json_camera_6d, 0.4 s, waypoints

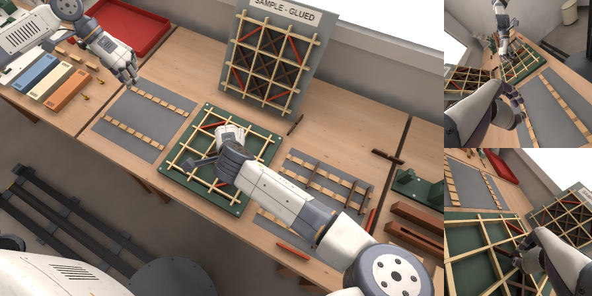R 9 3 781, 7 33 94, -12 -93 34, 0, tips 15 39 124, 17 55 125, 6 43 68, -9 40 61, -20 38 55. L -284 -197 789, 6 45 89, -86 -43 27, 17, tips 15 -31 124, 24 -62 125, 6 -62 125, -10 -40 66, -21 -39 59. Camera 740, -5 -45 -89
{"right": {"position": [0.009, 0.003, 0.781], "rotation": [-0.990, 0.136, 0.022, -0.120, -0.933, 0.339], "gripper": 0.000, "thumb": [0.015, 0.039, 0.124], "index": [0.017, 0.055, 0.125], "middle": [0.006, 0.043, 0.068], "ring": [-0.009, 0.040, 0.061], "little": [-0.020, 0.038, 0.055]}, "left": {"position": [-0.284, -0.197, 0.789], "rotation": [-0.504, 0.784, -0.363, -0.862, -0.429, 0.270], "gripper": 0.017, "thumb": [0.015, -0.031, 0.124], "index": [0.024, -0.062, 0.125], "middle": [0.006, -0.062, 0.125], "ring": [-0.010, -0.040, 0.066], "little": [-0.021, -0.039, 0.059]}}

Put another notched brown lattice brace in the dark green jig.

{"right": {"position": [0.010, 0.006, 0.787], "rotation": [-0.993, 0.120, -0.009, -0.116, -0.934, 0.338], "gripper": 0.000, "thumb": [0.016, 0.050, 0.120], "index": [0.018, 0.044, 0.122], "middle": [0.006, 0.043, 0.069], "ring": [-0.010, 0.040, 0.062], "little": [-0.019, 0.038, 0.055]}, "left": {"position": [-0.284, -0.197, 0.789], "rotation": [-0.504, 0.784, -0.363, -0.862, -0.429, 0.270], "gripper": 0.016, "thumb": [0.015, -0.031, 0.124], "index": [0.024, -0.063, 0.125], "middle": [0.006, -0.062, 0.125], "ring": [-0.010, -0.040, 0.066], "little": [-0.021, -0.039, 0.059]}}
